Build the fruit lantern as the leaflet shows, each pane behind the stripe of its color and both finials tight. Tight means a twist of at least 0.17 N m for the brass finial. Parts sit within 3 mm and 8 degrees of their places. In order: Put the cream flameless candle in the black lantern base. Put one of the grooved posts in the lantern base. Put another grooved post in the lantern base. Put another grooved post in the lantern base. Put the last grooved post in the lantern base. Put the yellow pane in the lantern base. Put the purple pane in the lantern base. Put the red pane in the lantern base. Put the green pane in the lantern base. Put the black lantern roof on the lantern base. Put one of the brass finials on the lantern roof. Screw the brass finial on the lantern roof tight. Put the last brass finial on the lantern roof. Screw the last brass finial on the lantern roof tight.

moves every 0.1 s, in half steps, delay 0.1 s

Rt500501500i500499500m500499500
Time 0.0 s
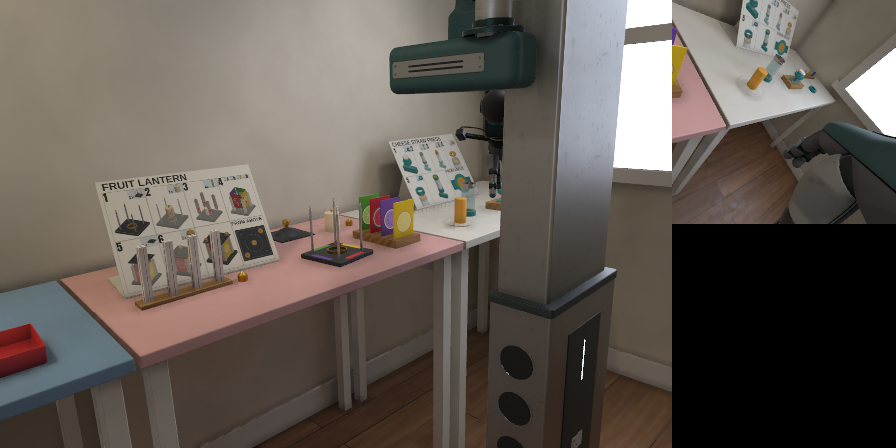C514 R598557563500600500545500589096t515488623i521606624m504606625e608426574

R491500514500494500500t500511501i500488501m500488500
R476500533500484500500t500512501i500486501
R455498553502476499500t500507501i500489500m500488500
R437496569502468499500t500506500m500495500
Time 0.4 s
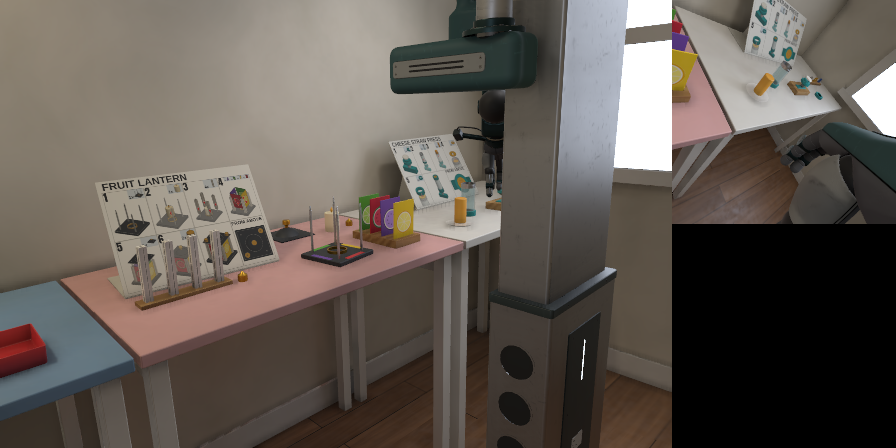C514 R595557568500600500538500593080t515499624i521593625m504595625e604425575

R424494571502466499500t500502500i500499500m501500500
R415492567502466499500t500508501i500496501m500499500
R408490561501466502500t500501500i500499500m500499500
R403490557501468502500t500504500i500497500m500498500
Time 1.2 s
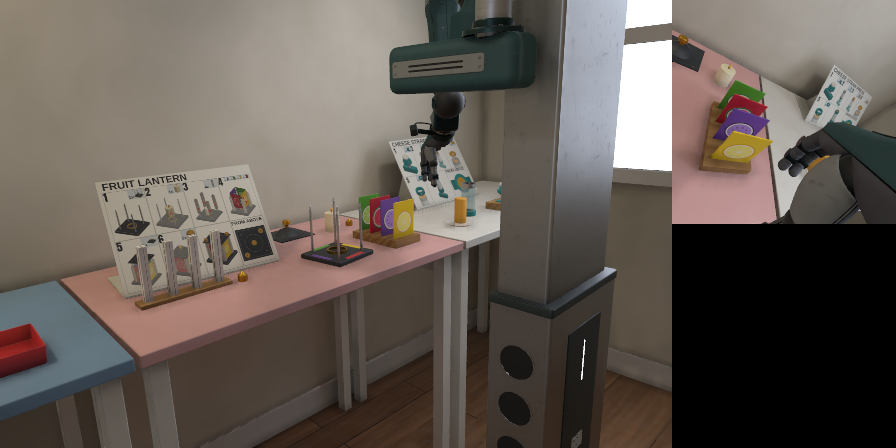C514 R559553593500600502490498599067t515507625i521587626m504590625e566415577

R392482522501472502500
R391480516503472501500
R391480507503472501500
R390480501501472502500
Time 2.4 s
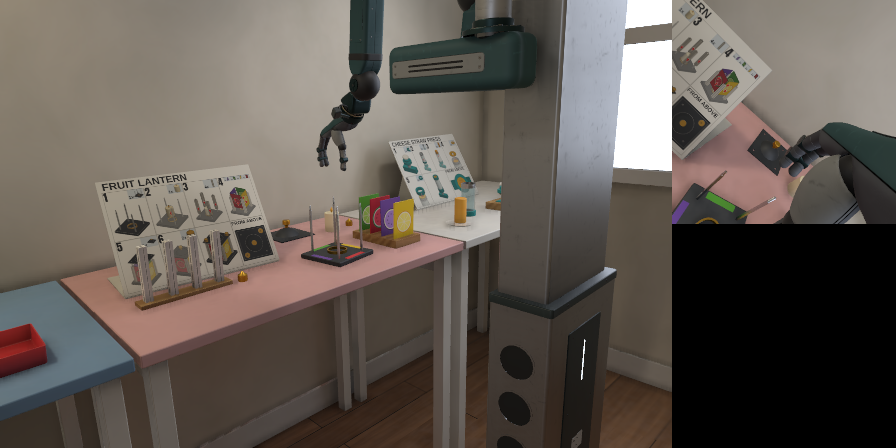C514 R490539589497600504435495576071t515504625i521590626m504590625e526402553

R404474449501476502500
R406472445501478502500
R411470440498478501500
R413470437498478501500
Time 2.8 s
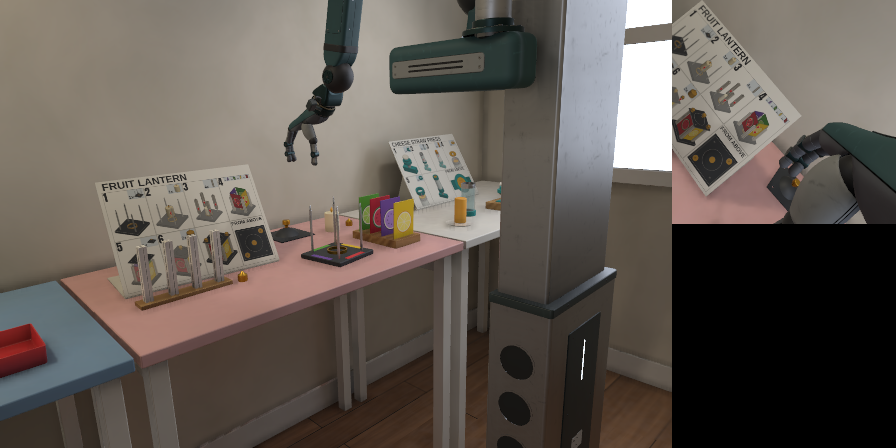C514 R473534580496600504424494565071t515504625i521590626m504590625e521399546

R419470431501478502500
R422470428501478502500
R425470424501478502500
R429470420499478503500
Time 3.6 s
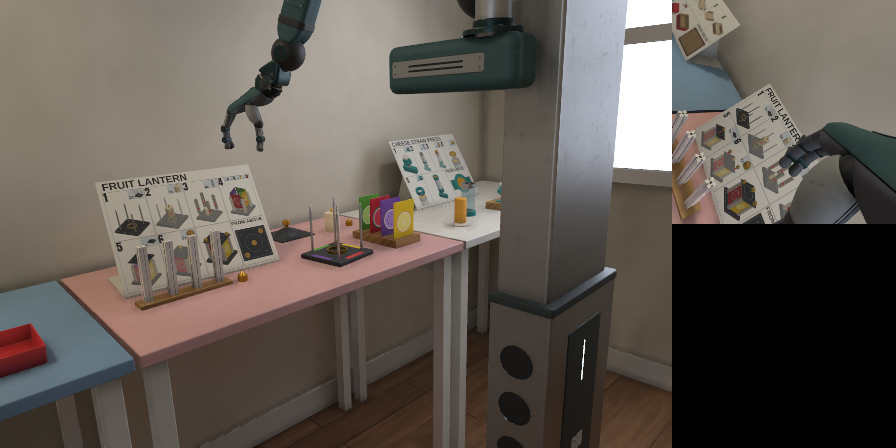C514 R442520549493600503408493538071t515504625i521590626m504590625e513394525

R448466408499480503500
R452466403498480501500
R458468402498480501500
R462466400499480503500
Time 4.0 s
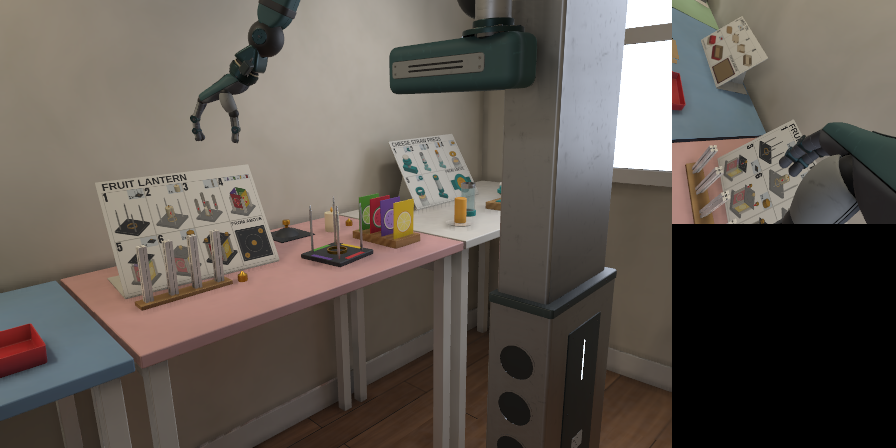C514 R431513530492600502403492523071t515504625i521590626m504590625e512391516

R466466400501480502500
R471466400500480500500
R474464398498480501500
R478464397498480501500
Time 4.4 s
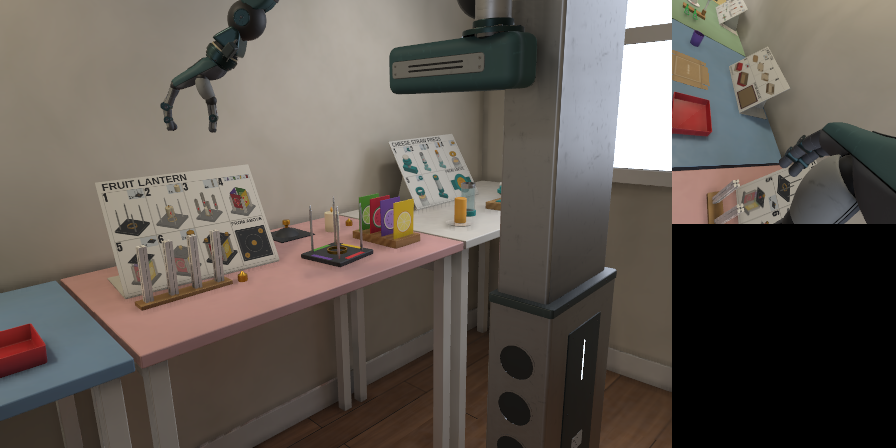C514 R424505507491600501401491507071t515504625i521590626m504590625e514388504

R482464396498480501500
R486464395498480501500
R490464395498482501500
R495462395498482501500
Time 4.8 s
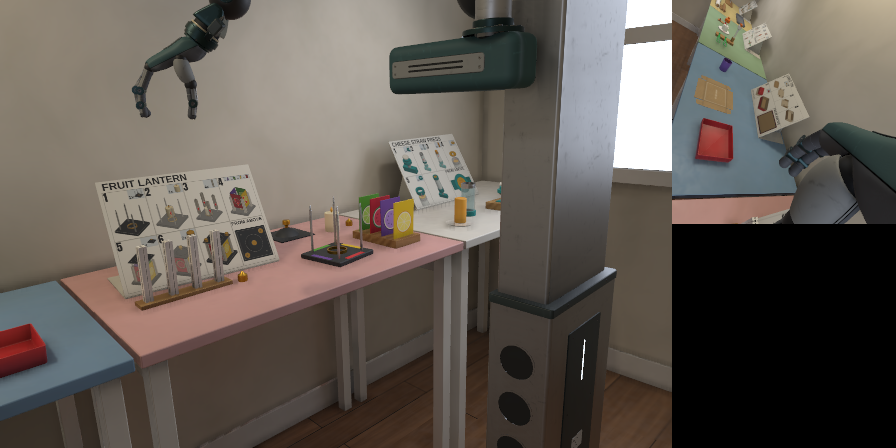C514 R421498488491600500401491494071t515504625i521590626m504590625e515386498

R501460394499480503500
R507460395499480503500
R511468409500484500500
R510476427500488500500
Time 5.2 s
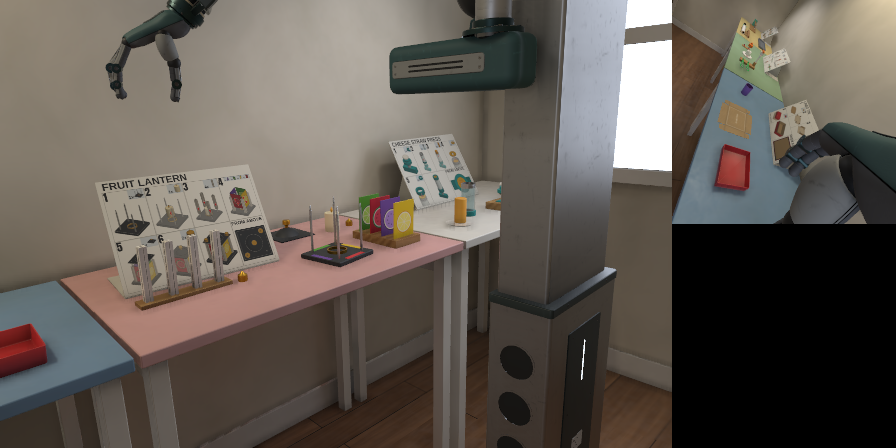C514 R421490467490599498402490480071t515504625i521590626m504590625e519384491

R506484454498492501500
hold
hold
hold
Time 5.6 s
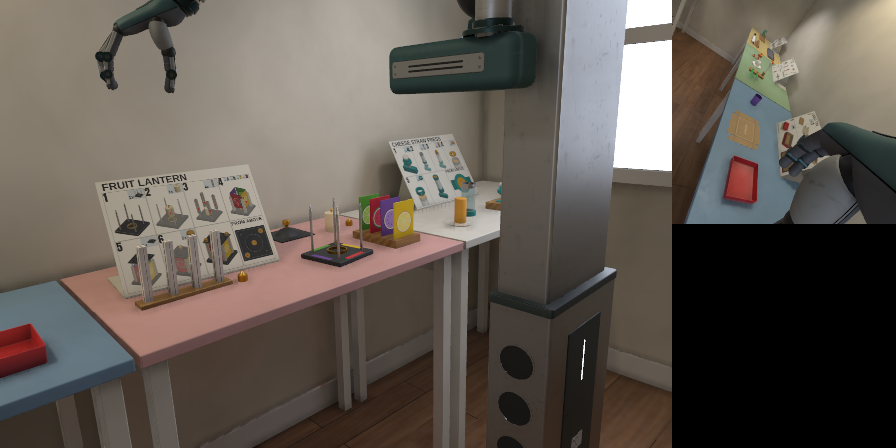C514 R422488459490599497404489476071t515504625i521590626m504590625e521383487

hold
R499506498
R500514500e500514500
R500522500e503524501
R501530502e503532501
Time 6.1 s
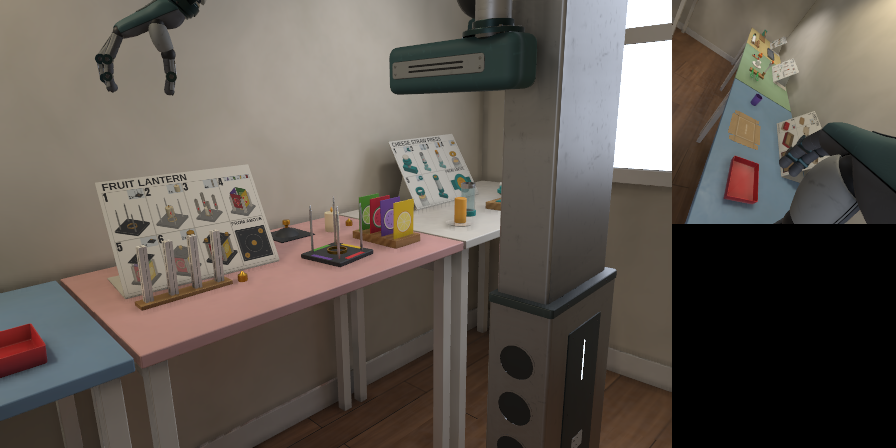C514 R422490459490599497404489476071t515504625i521590626m504590625e520386487

R500536500e500538500
R500546500e497544499
R500552500e495546498
R501548502e497544499
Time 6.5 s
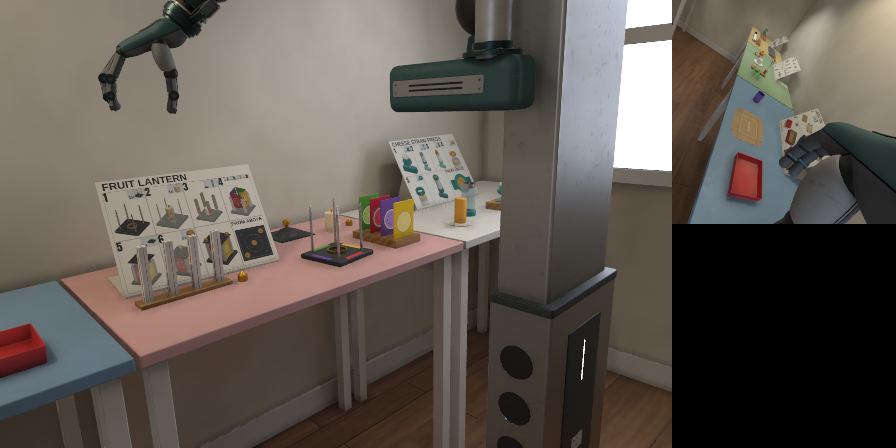C514 R422497459490599497404489476071t515504625i521590626m504590625e520393487

R501544502e500542500
R500540500e500542500
R500542500e500542500
R500542500e500542500
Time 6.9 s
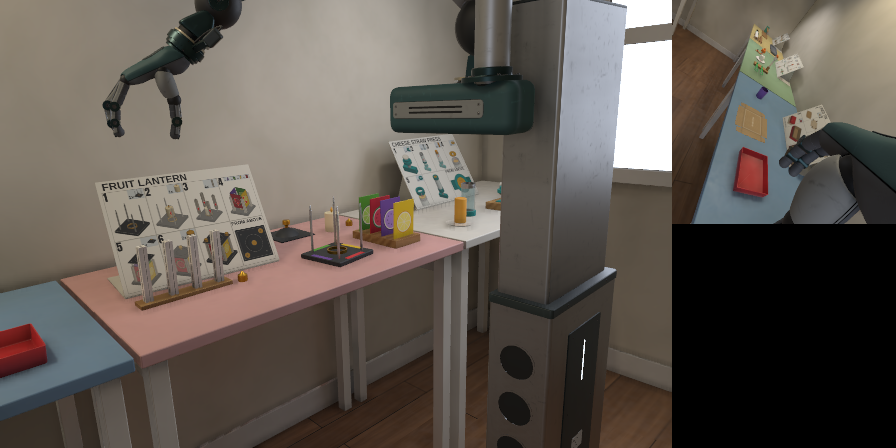C514 R422507459490599497404489476071t515504625i521590626m504590625e520402487

R501540502e500542500
R501540502e500542500
R502540499e500542500
R500542500e500542500
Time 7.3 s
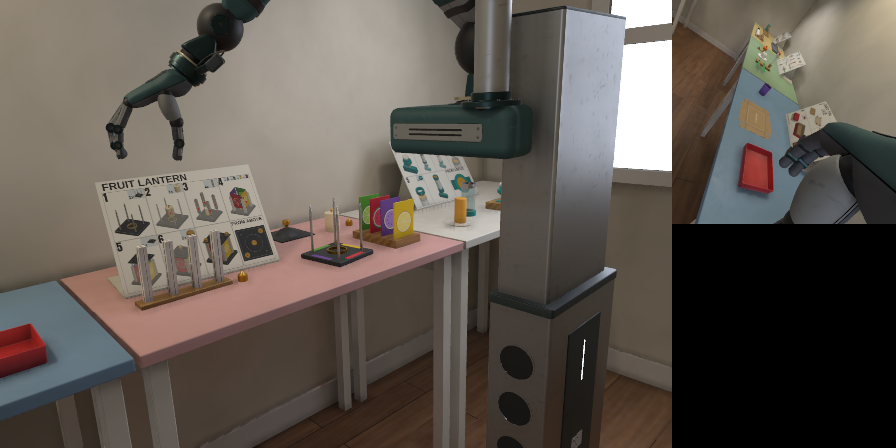C514 R422516459490599497403489476071t515504625i521590626m504590625e520411487

R500542500e500542500
R500540500e500542500
R500540500e500542500
R500540500e500542500
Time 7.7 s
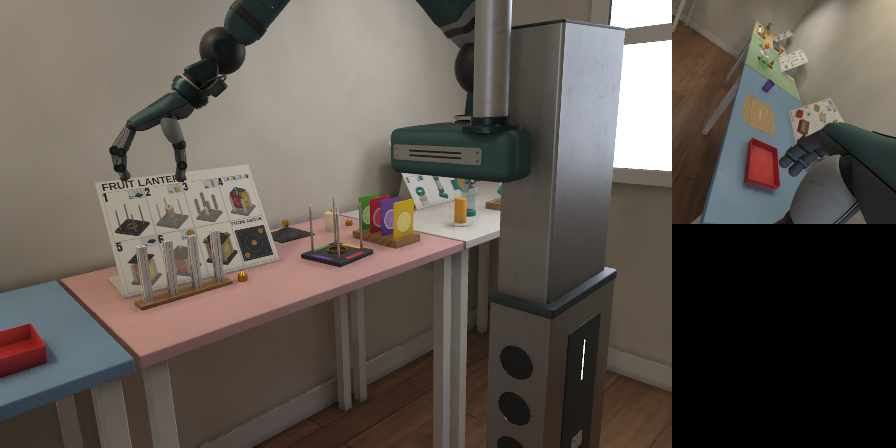C514 R422525459490599497404490476071t515504625i521590626m504590625e520420487

R501542502e500542500
R501542502e500542500
R500542500e500542500
R500542500e500542500
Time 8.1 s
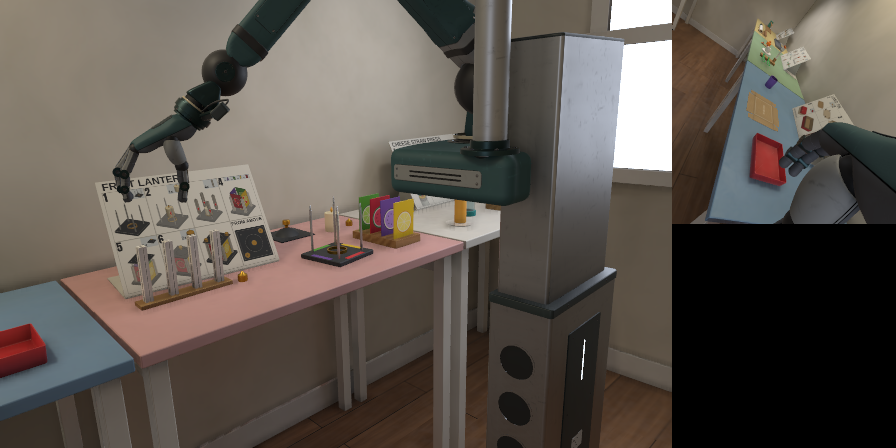C514 R422536459490599497403489476071t515504625i521590626m504590625e520431487

R500540500e500542500
R501540502e500542500
R501540502e500542500
R500542500e500542500
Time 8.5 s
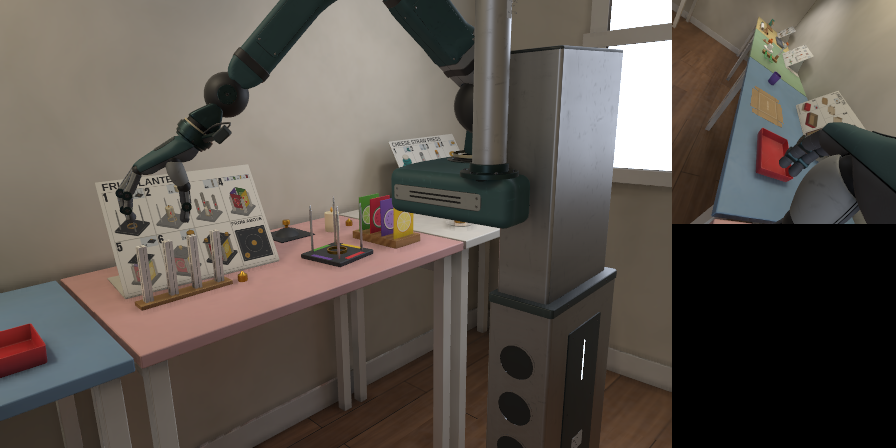C514 R422543459490599497404489476071t515504625i521590626m504590625e520438487

R500542500e500542500
R500540500e500542500
R500534500e503540501
R500526500e505534502
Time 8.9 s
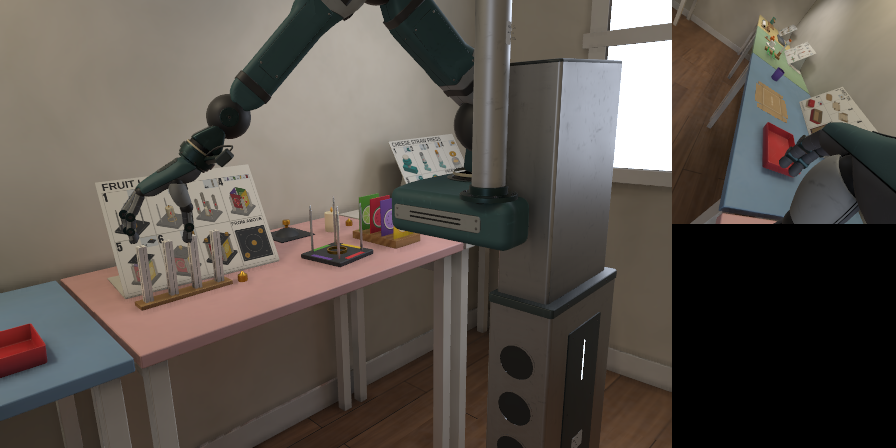C514 R422552459490599497403489476071t515504625i521590626m504590625e520447487

R503518501e504524500
R503510501
hold
hold
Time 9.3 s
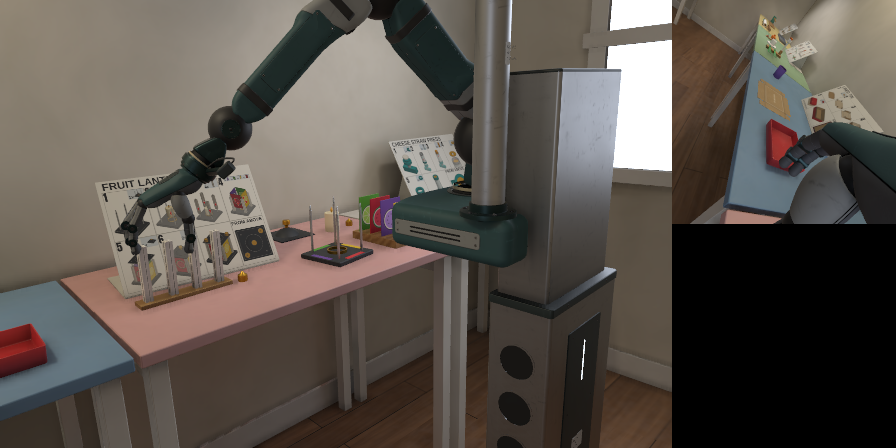C514 R422556459490599497404489476071t515504625i521590626m504590625e521452487

hold
hold
hold
B500500498
B500500492
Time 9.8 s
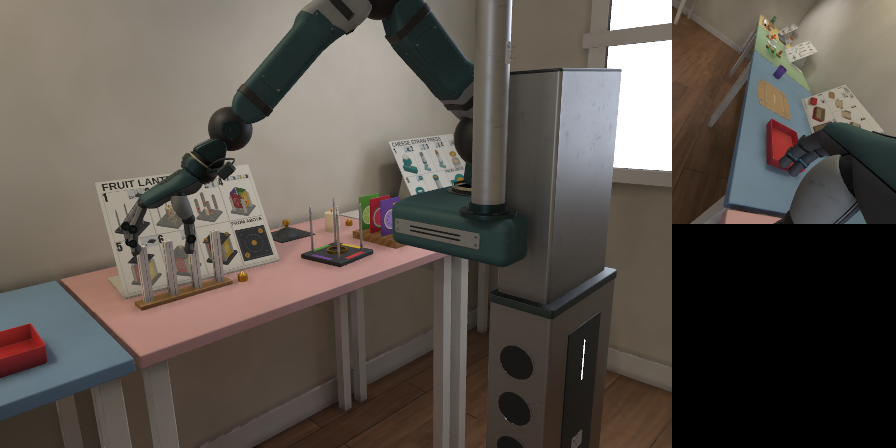C514 R422557459490599497404489476071t515504625i521590626m504590625e521452487

B500500484
B500500475
R499500503 B500500468
B500500461
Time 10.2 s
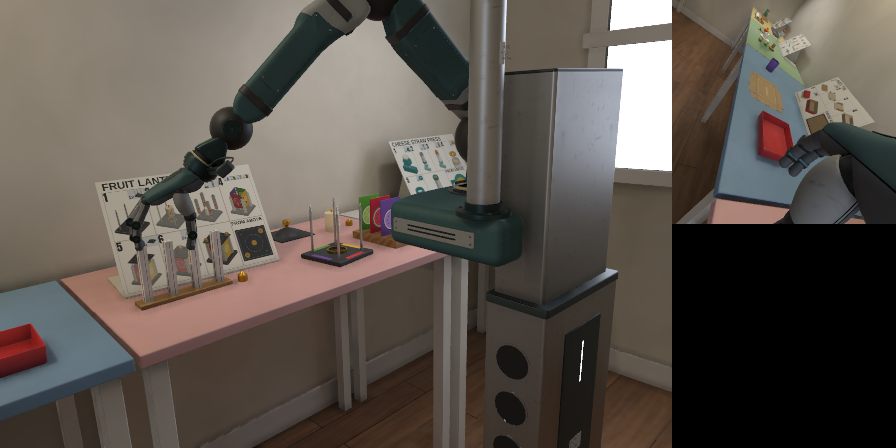C514 R420557468490599498402489481071t515504625i521590626m504590625e521452490

B500500454
B500500446
R501500502 B500500440
B500500435
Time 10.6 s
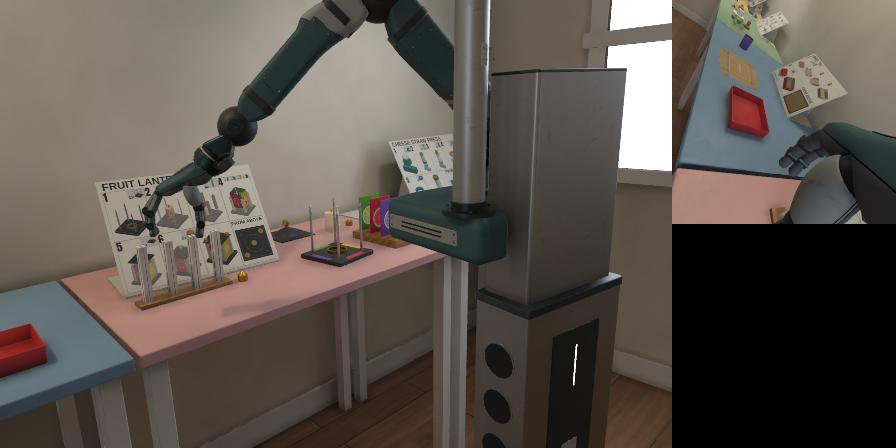C514 R419557491489599500401489496071t515504625i521590626m504590625e521452498

R501500502500500500500 B500500431
B500500426
B500500422
R501500502 B500500419
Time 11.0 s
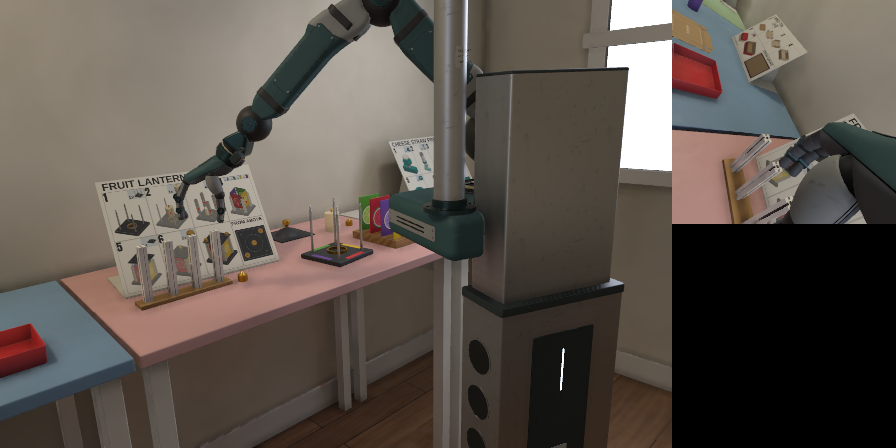C514 R423557526490599502402490517071t515504625i521590626m504590625e524452510

B500500417
B500500416
B500500415
B500500415
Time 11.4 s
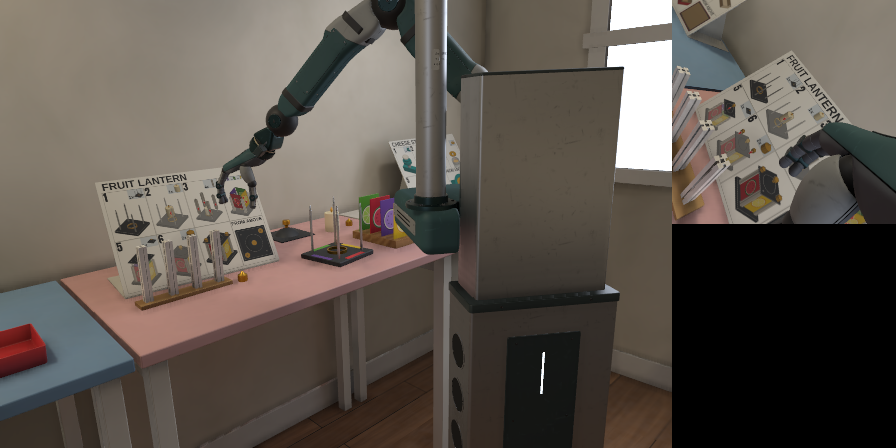C514 R440557568491599505410490543071t515504625i521590626m504590625e534452527

B500500416
B500500418
B500500421
B500500424
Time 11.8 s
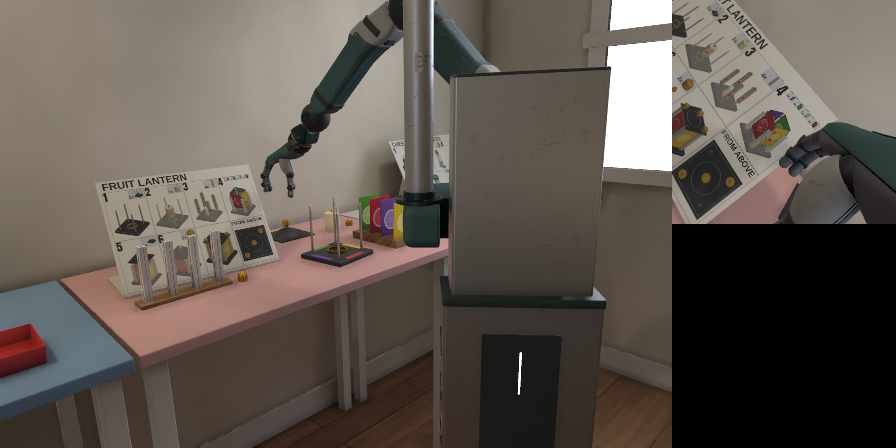C514 R460557597492599506422490561071t515504625i521590626m504590625e541452535

B500500428
B500500432
R500500500 B500500437
B500500443
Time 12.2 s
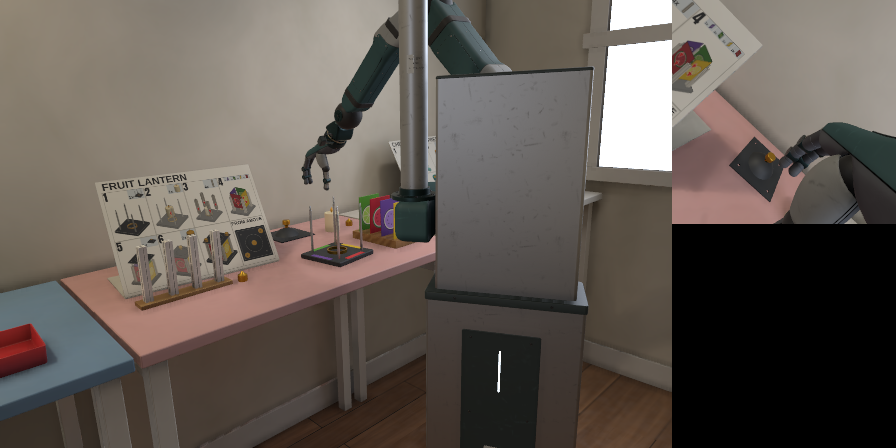C514 R485557620493599508436490576071t515504625i521590626m504590625e552452543

B500500450
B500500458
B500500465
R499500498 B500500472
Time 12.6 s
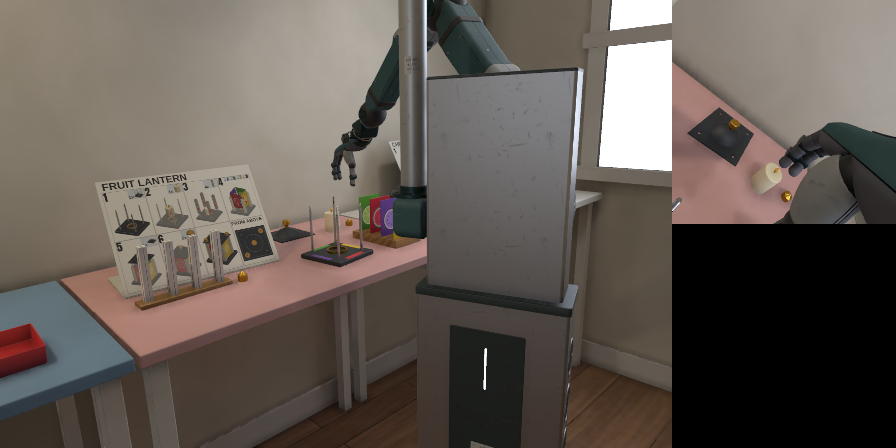C514 R505557632495599509448490585071t515504625i521590626m504590625e561452546

B500500479
B500500487
R498498501 B502500496
B511500507
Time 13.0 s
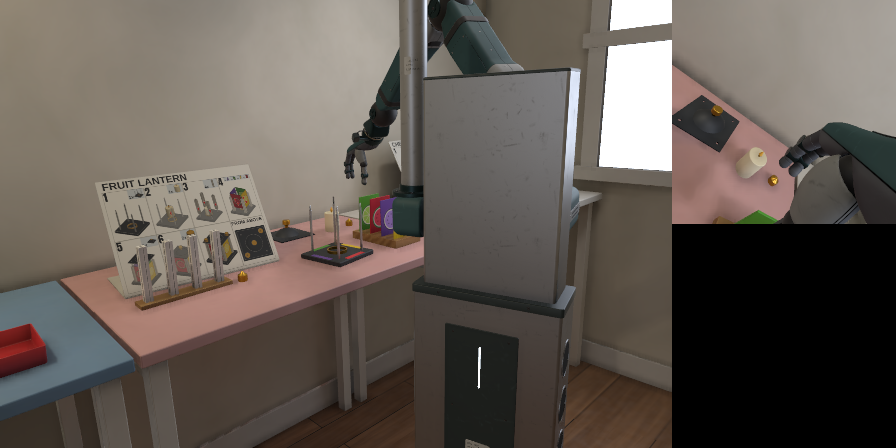C514 R513557636495599509453490587071t515504625i521590626m504590625e565452548

R500500500 B525500518
B536501525
B536501524
B524500516
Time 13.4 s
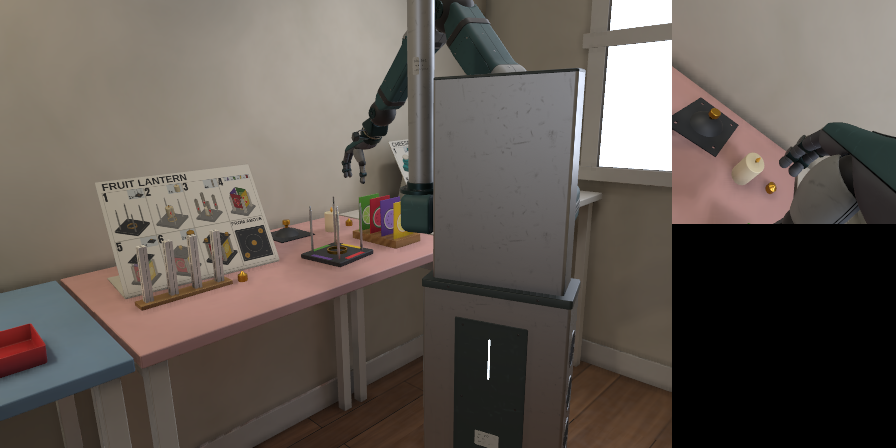C514 R511557642494599509448490585071t515504625i521590626m504590625e567452555

hold
hold
hold
hold
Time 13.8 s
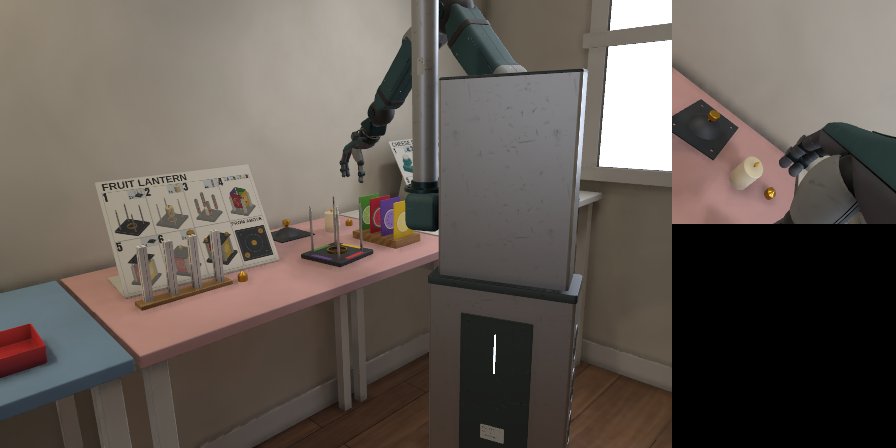C514 R510556643494599509446489584071t515504625i521590626m504590625e568452559

hold
hold
hold
hold
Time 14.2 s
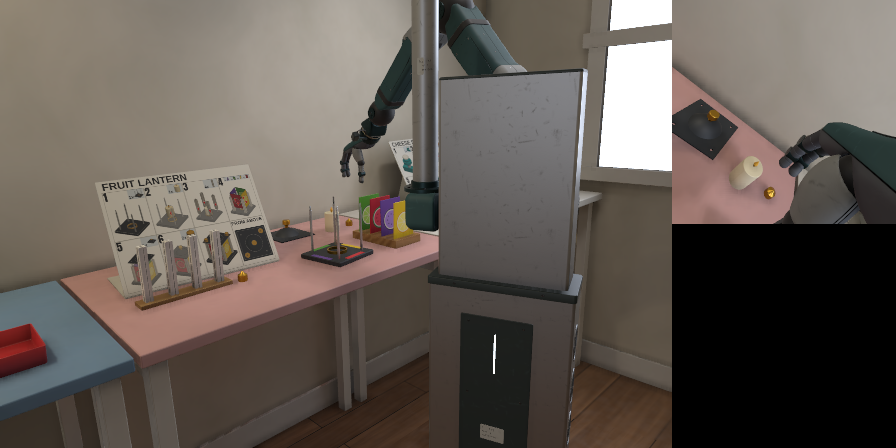C514 R510557644494599509446490584071t515504625i521590626m504590625e568452559

R487512518
R471524540
R456534559
R450540569500498500500
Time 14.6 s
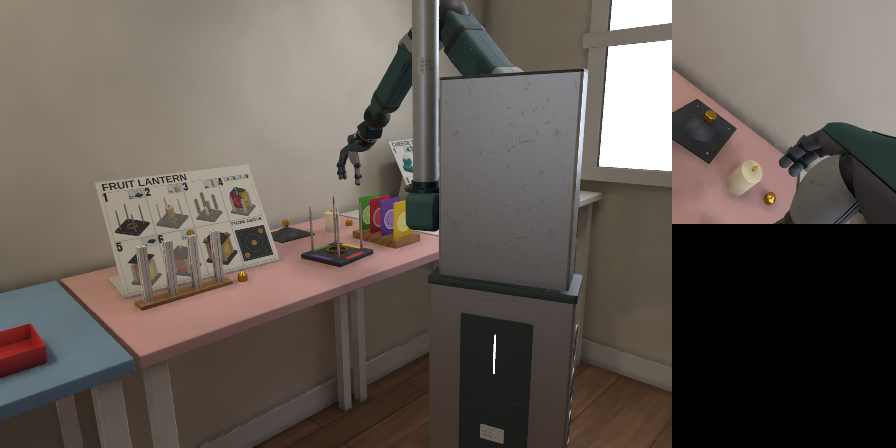C514 R504561651494600508446490584071t515504625i521590626m504590625e564459565

R446544573
R446550573
R452562563
R462574549
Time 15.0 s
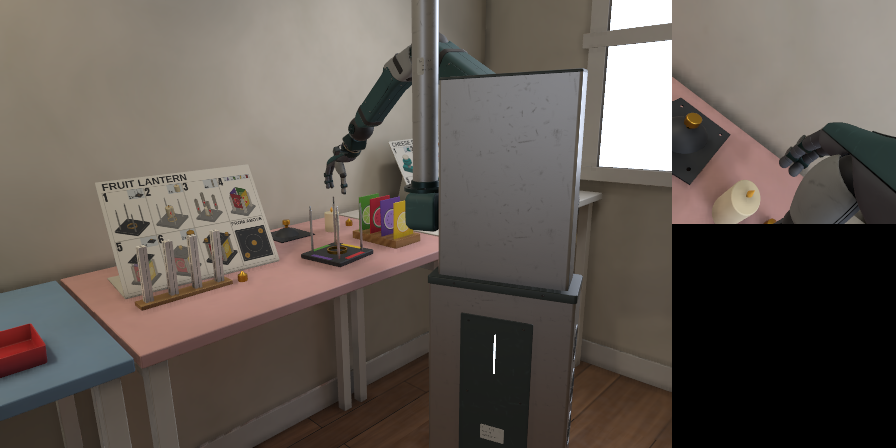C514 R495570665495600508446491583071t515504625i521590626m504590625e558472574

R478588527
R492594511
R498582501
R500560500
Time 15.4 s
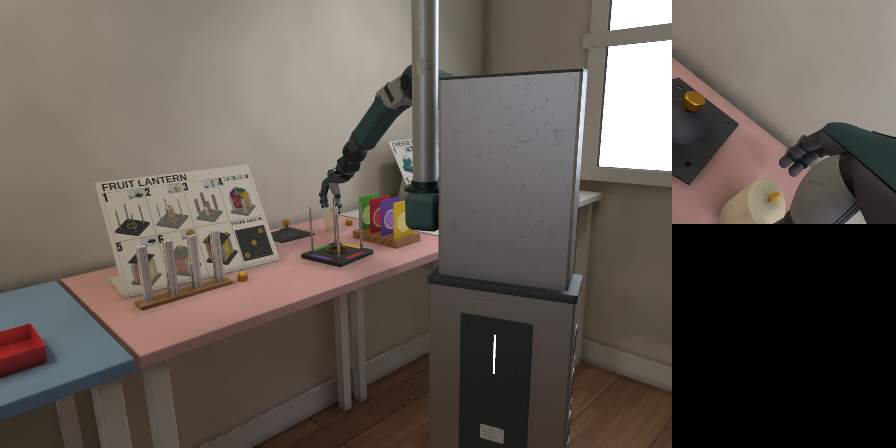C514 R491589670495600508446491583071t515504625i521590626m504590625e553489582

R501536497
R502520499
R500508500
R500506500
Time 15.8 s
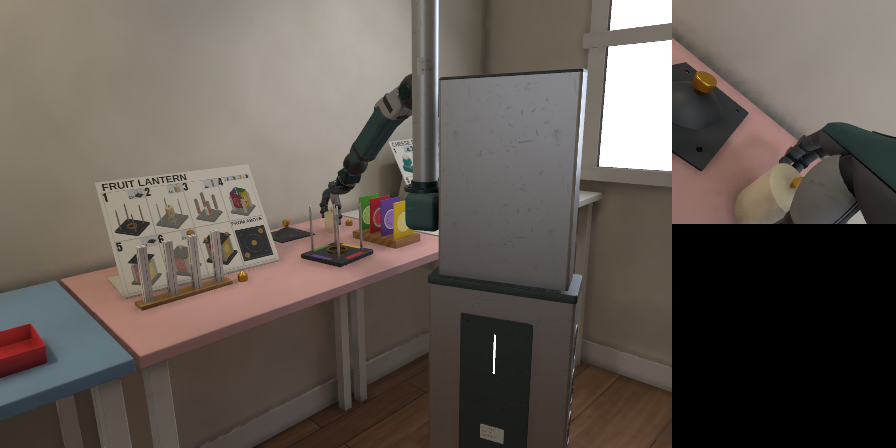C514 R491596670494599508446490583071t515504625i521590626m504590625e552495583

hold
hold
hold
Rt500503500i500496500m500495500
hold
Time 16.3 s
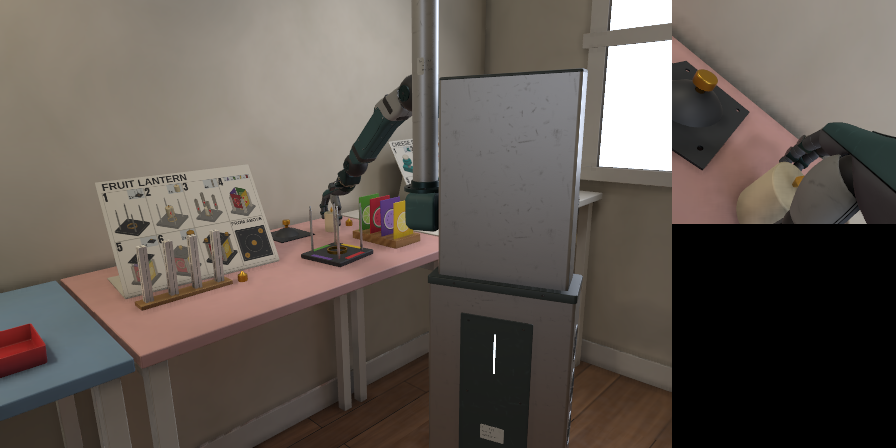C514 R491596670494599508446490583071t515504625i521590626m504590625e552496584

Ri500496500m500495500
Rt500503500i500495500m500495500
Rm500495500
Rt500503500i500495500m500495500
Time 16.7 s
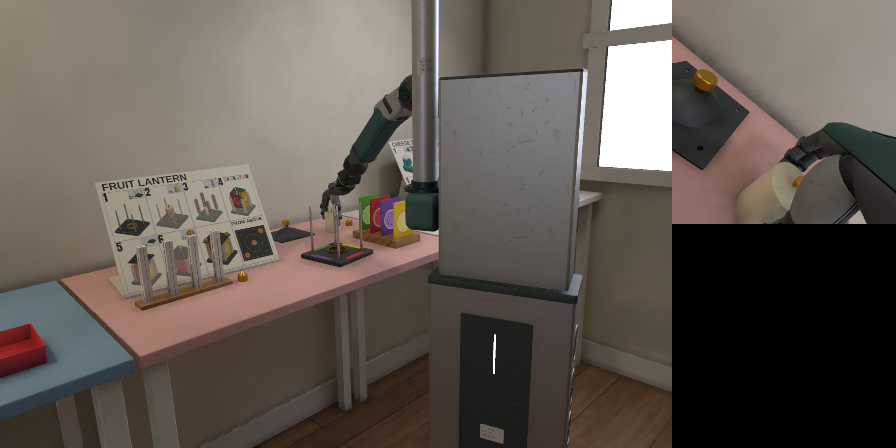C514 R491596670494599508446490583061t515507625i521584625m504583625e552496584

Rt500503500i500495500m500495500
Rt500503500i500495500m500495500
Rt500504500i500495500m500495500
Ri500495500m500495500
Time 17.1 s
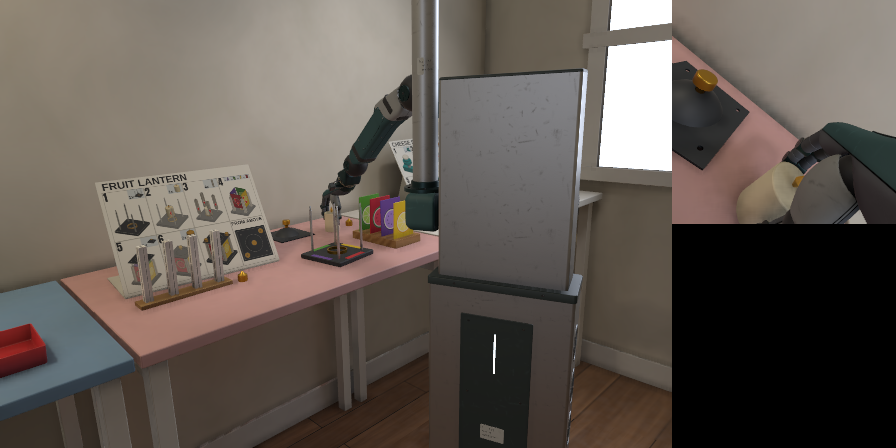C514 R491596670494599508446490583052t515510625i521578626m505577625e552496584

Rt500504500i500495500m500495500
Rt500505500i500495500m500495500
Rt500501500i500499500m500499500
Rt500505499i500497499m500499499
Rt500510499i500495499m500498499
Rt500512499i500494499m500497499
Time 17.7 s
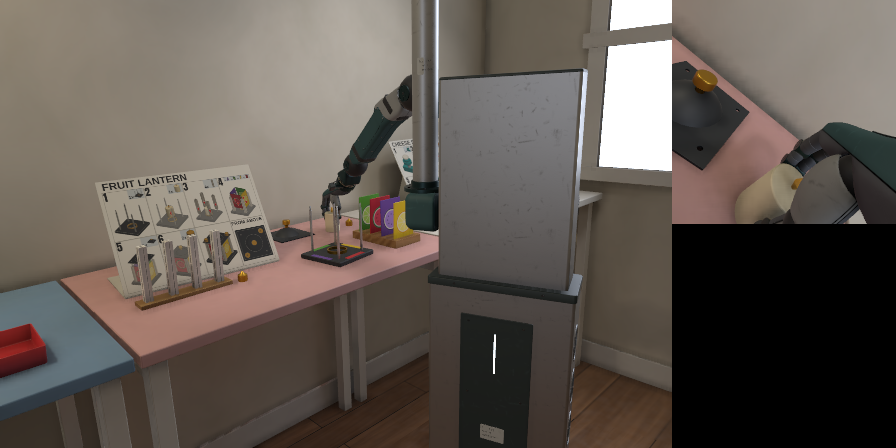C514 R491596670494599508446490583045t515513625i521573625m504573625e552496584

Rt501511499
Rt501512499i500492499m500495499
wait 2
R500498500
R500496500
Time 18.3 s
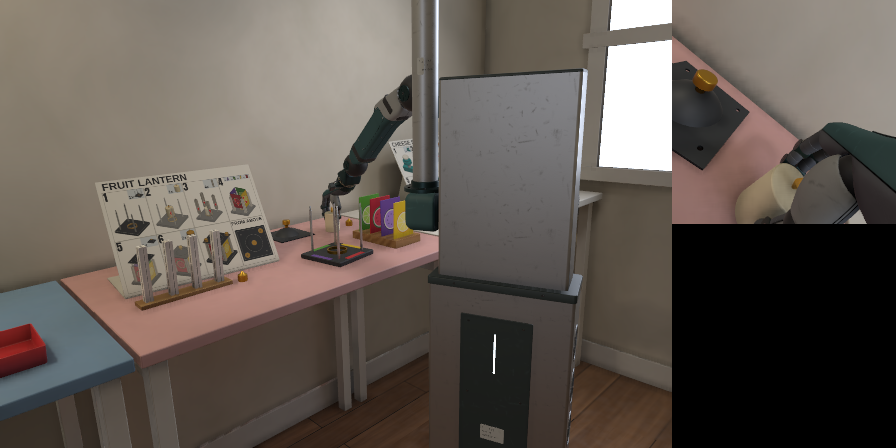C514 R490596670494599508446490583044t515514625i522573626m504573625e552496584

R500492500
R502482499
R502452499
R500420500
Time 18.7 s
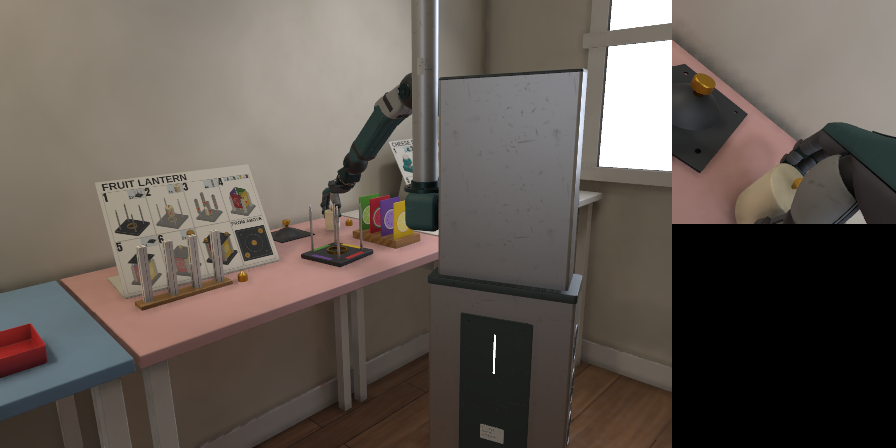C514 R491594670494599508446490583044t515514625i522573626m504572625e552495583

R499400498
R499394498
R502392499
R501390497
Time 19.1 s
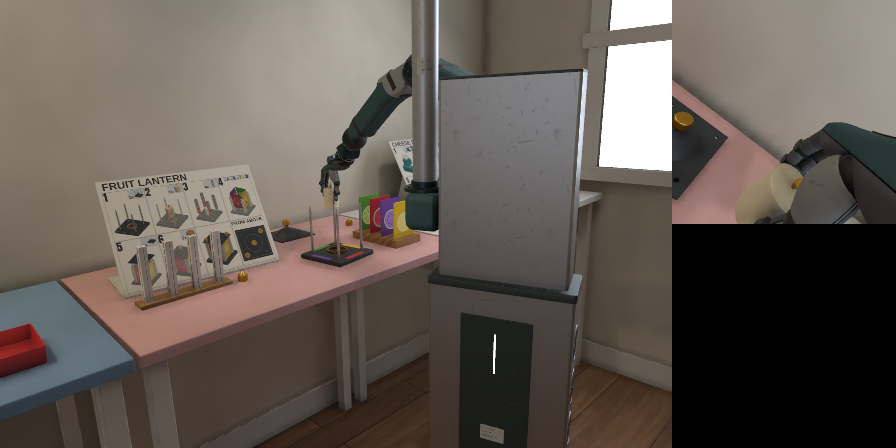C514 R490570670494599509446489583044t515514625i522573626m504572625e555479578

R501398484500498500500
R499412464500496500500
R499444433500494500500
R501478407500492500500
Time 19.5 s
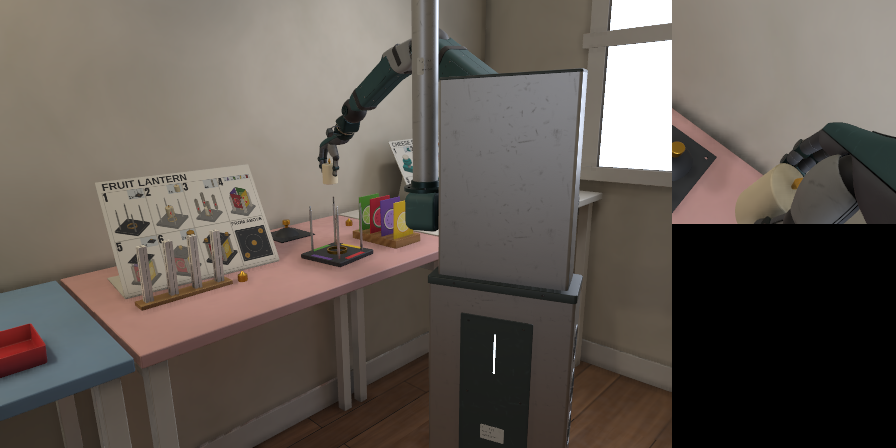C514 R490553664494599509444489582044t515514625i522573626m504572625e558470573

R503496393499490498500
R504502390499490498500
R508504390497490499500
R512504388497490499500
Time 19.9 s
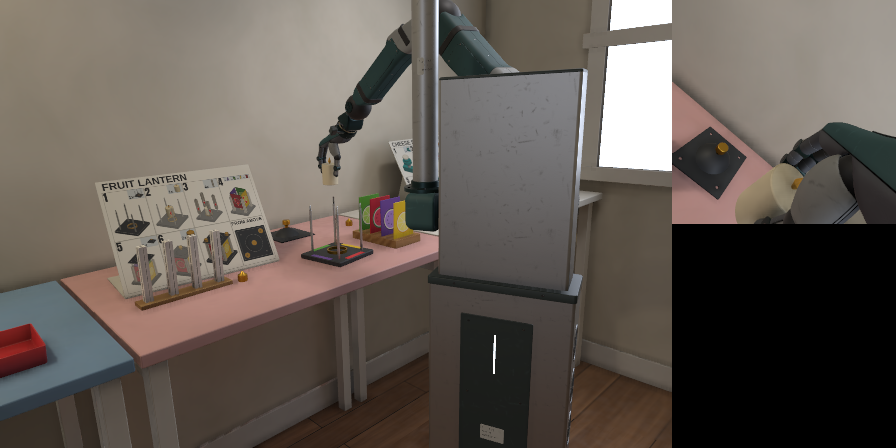C514 R492552639493599509438489577044t515514625i522573626m504572625e562454558

R514502389499490498500
R518502396499490498500
R515502416497492499500
R511502438497494499500
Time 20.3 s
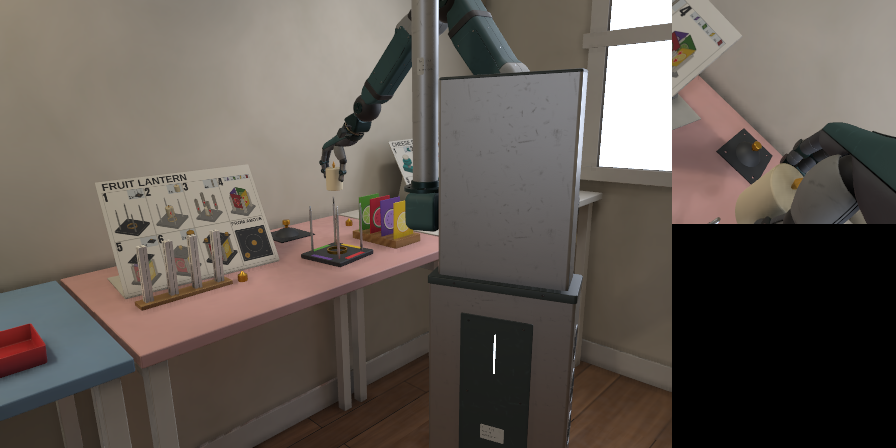C514 R496552618493599508432489573044t515514625i522573626m504572625e567446547

R505500466
hold
hold
Rt502512498i499492498
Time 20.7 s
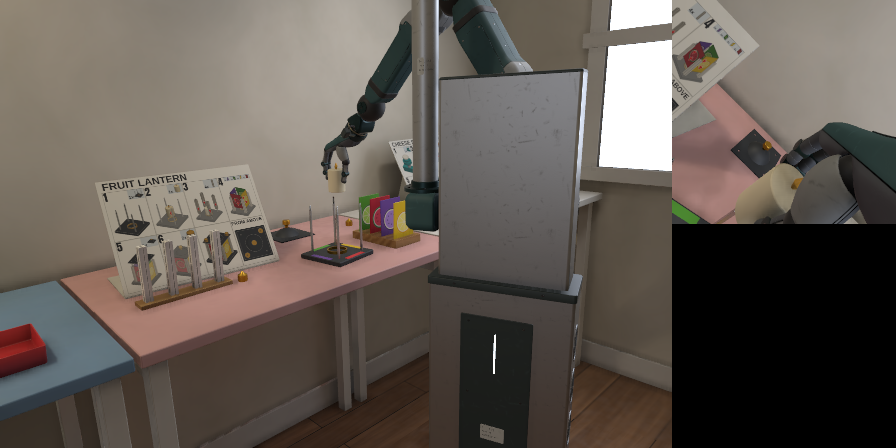C514 R496552614493599507431490572044t515514625i522573626m504572625e568444544

B499500499
B492500494
B478500485
B463501473
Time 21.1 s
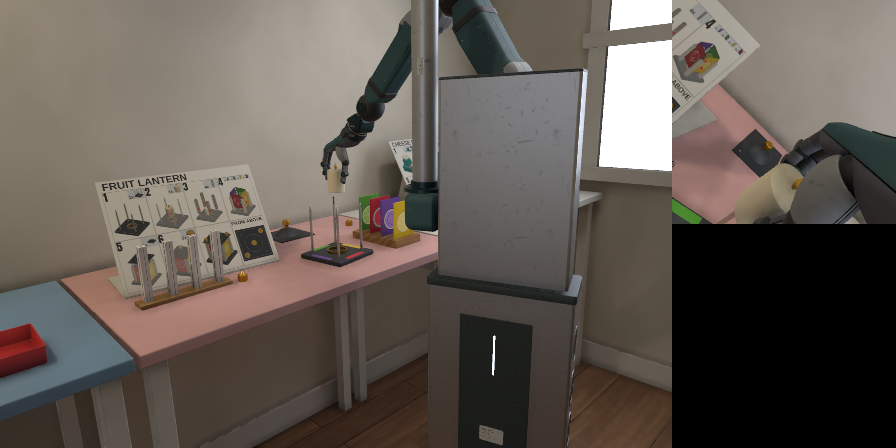C514 R496552613493600507431490572043t516514624i521572625m504572625e568445544

B451502462
R502500499 B444503458
B443503458
B447503461
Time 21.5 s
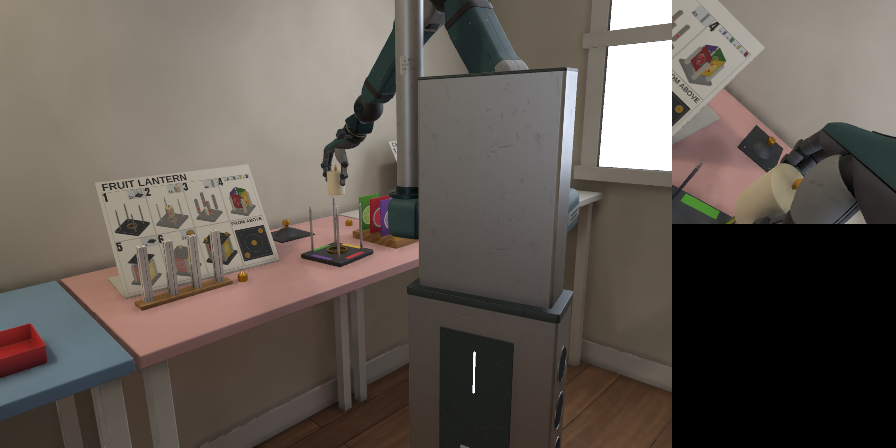C514 R496552603494600508439490579043t516514624i521572625m504572625e561445529

B454502468
B466502477
R501498502 B482501487
R501500502
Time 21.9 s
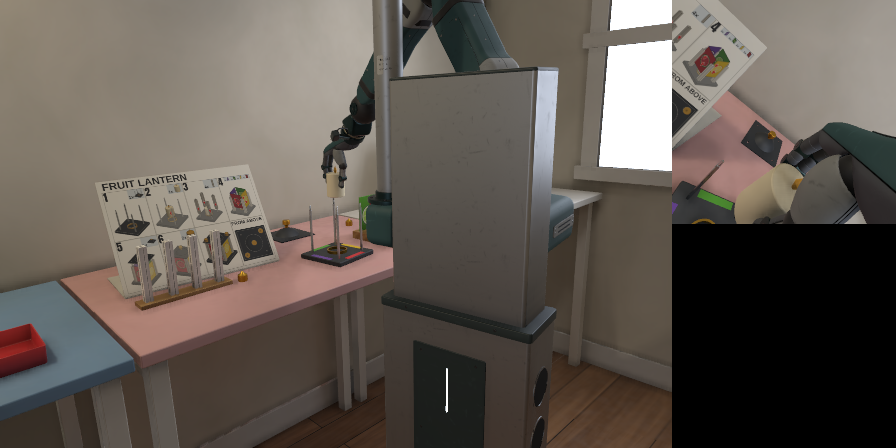C514 R496552595495599509446490584043t516514624i521572625m504572625e554445514

hold
R500500500t500512499i499493499
hold
hold
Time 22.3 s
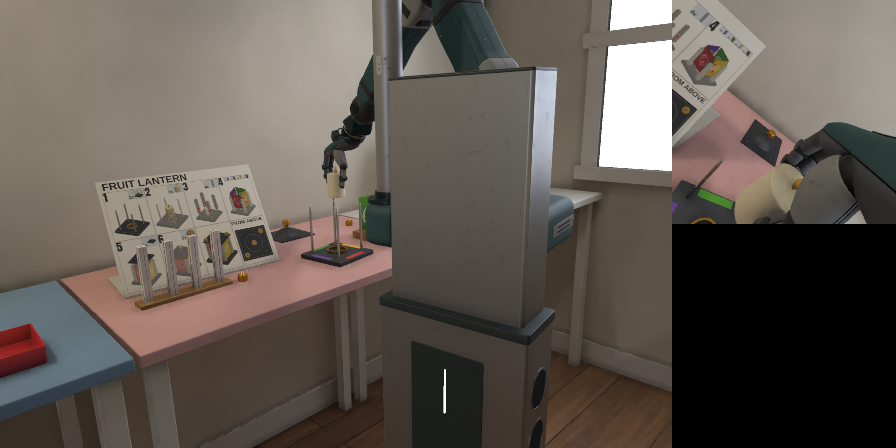C514 R496552596494600508446490584044t516514624i521573625m504572625e553445514

hold
hold
R500502500 B500500500
R498518501
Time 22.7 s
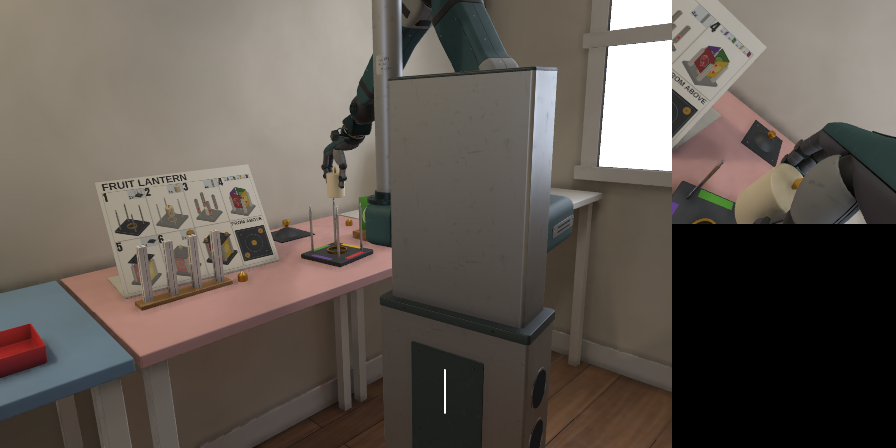C514 R496553596494600508446490584044t516514624i521573625m504572625e553445514

R495540503497500499500
R495560503
R496574502
R500580500
